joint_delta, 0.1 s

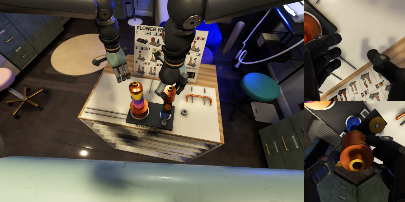R joints 126 18 -110 119 -68 25 -121, 425 -51 1115, 2 -3 -100, 65 -76 3, 49, tips 0 -31 144, 23 25 146, 0 35 147, -23 26 146. L joints 118 27 -124 97 -67 21 10, 561 178 1054, 0 1 -100, 84 55 1, 40, tips 0 30 145, 23 -28 146, 0 -28 146, -23 -28 146. Torso joints 804. Base. Head 3 58. Camera 125 4 1516, 53 2 -85, 5 -100 0

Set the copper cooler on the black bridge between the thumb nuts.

R500500500500500500500517t500490500i500515500m500508499r500514500 Lt500500500i500500500m500500500r500500500 B500500500
